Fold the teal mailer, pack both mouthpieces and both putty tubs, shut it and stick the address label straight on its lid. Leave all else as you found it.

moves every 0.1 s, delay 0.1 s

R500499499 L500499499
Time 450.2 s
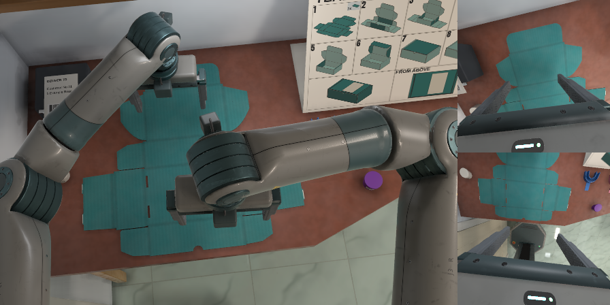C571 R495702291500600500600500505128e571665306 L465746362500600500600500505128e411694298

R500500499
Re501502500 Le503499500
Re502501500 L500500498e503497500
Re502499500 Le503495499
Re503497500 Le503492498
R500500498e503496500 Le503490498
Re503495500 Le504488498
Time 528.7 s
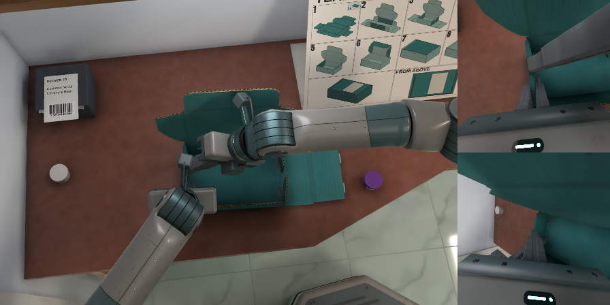C571 R475750326438578502578562508000e602693323 L474766320498591541600500505009e439683219

R501515499
R501517499
R501519499
R501520499 L501499500
hold
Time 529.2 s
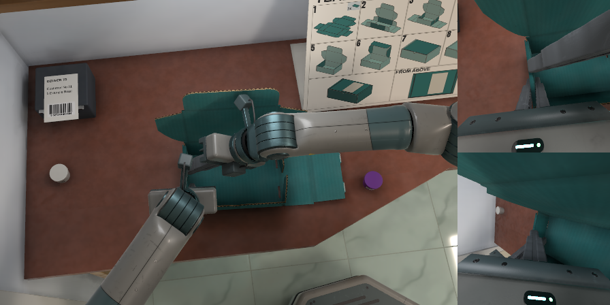C571 R474750326436577502577564508000e602694323 L474766320498591541600500505009e439683219

R502521499
hold
hold
hold
hold
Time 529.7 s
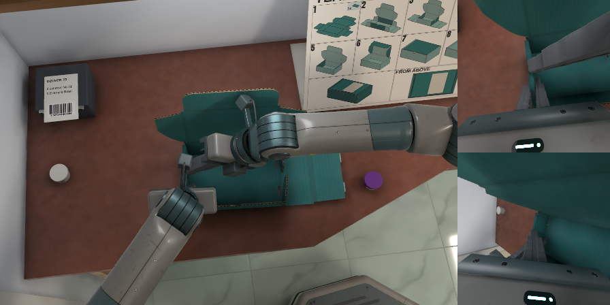C571 R474750326435576502576565508000e603694323 L474766320498591541600500505009e439683219

hold
hold
hold
R501520499
hold
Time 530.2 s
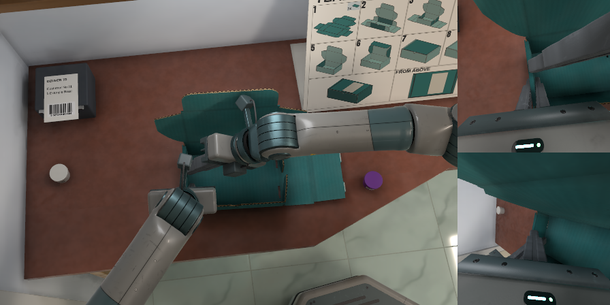C571 R474751326435576502576565508000e603695323 L473766320498591541600500505009e439683219

hold
hold
hold
hold
hold
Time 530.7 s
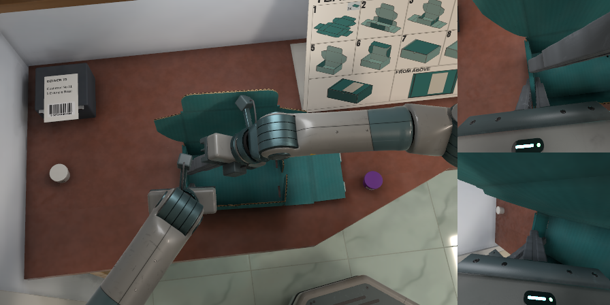C571 R474751326435576502576565508000e603695323 L473766320498591541600500505009e439683219

L501499500500500501504
hold
hold
hold
L501499500
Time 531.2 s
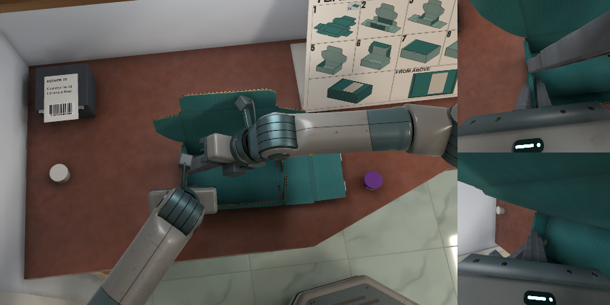C571 R474751326435576502576565508000e602695323 L474766320498591541600500505014e439683219

hold
hold
hold
hold
hold
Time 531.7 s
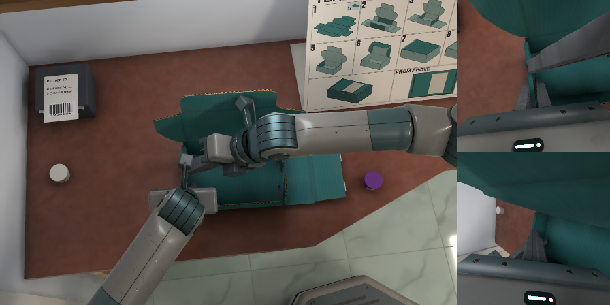C571 R474751326435576502576565508000e603695323 L474766320498591541600500505014e439683219

L501499500500500500486
hold
hold
hold
hold
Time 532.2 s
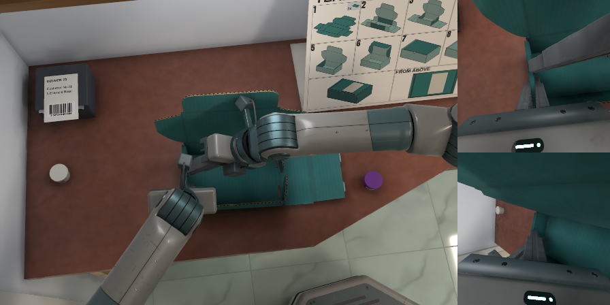C571 R474751326435576502576564508000e603695323 L473766320498591541600500505008e439683219

R501506499
R501489499
R511477499501500495500e502487509
R526468499501500495514
R550467499501501490507
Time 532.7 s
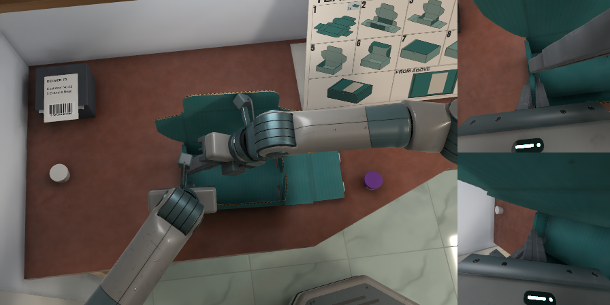C571 R475748326438579502578562508000e602693324 L473766320498591541600500505008e439683219

R572475498501501482514
R585482497501501475500
R592487497501501470534
R594491498501502469500e520468521
R595495498501502470519e522474518
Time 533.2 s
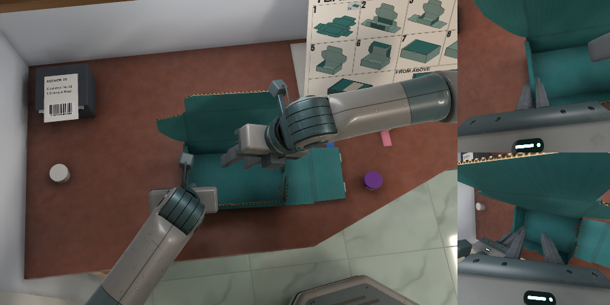C571 R503739326460592505592540507040e614683335 L474766320498591541600500505008e439683219

R595502500501502473500
R594509501500501477517
R588522502498500482500
R580536502495500487504
R564542502494500492500
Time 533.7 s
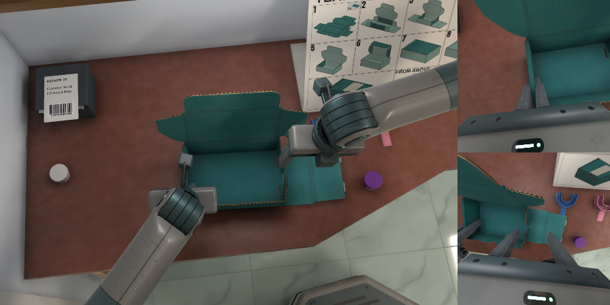C571 R538742327490599506599510505080e626677342 L474766320498591541600500505008e439682219

R548539501494500496500
R529527500496500498500
R516515499
hold
hold
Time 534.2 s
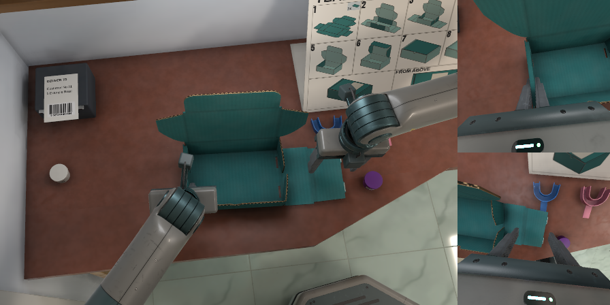C571 R554755328495600500600505505080e640683343 L474766320498591541600500505008e439682218

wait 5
L502500498
hold
hold
hold
hold
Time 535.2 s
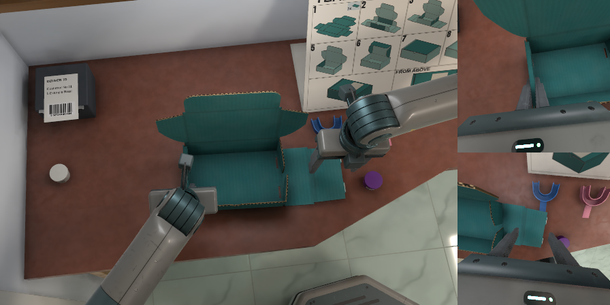C571 R554755328496600500600504505080e641683343 L474766320498591541600500505008e439682218

R501512500
R501525500
R501531500
R501528500
R501522500500500500500
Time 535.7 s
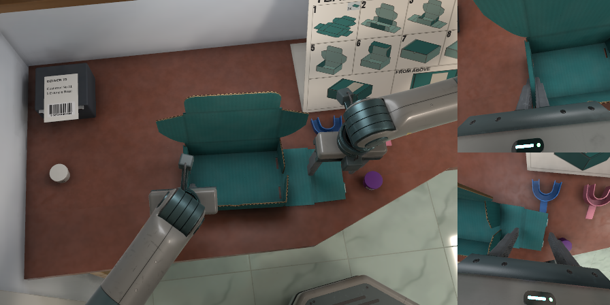C571 R554761328496600500600504505080e641686341 L474766320498591541600500505008e439682218

R500518500
R497512499
R494506499
R491502499
R489500499
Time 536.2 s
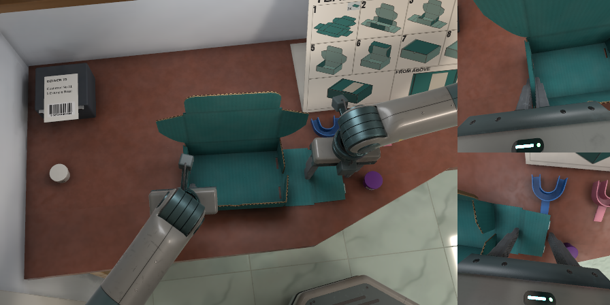C571 R553767328496600500600504505081e639690340 L474766320498591541600500505008e439682218

R491497499501499506500
R495492499504499511500
R497488499508499517500e533509501
R498485498511499520500
R498484497513498522500
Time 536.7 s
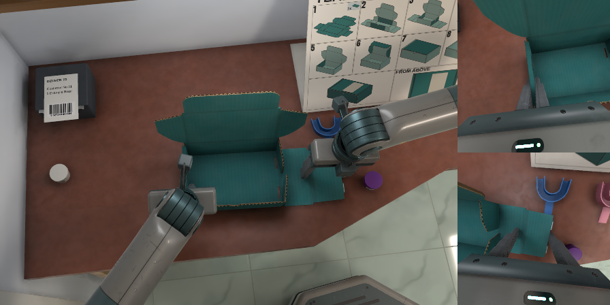C571 R551766328489599503599510506081e642690340 L473766320498591541600500505008e439682218

R496482496514497521500
R492481496511497518500
R488479496507498513500
R483478496
R478477496499499505500
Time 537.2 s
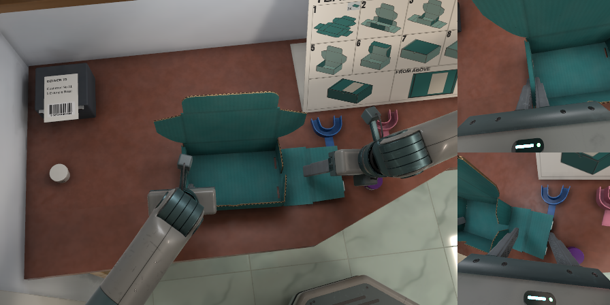C571 R550760328466592518594533512082e654694339 L473766320497591541600501505008e439682218

R474477497496499501500
R473478498495500499494
R472478499494500496500
R471478499494501495495
R470477499494500495500
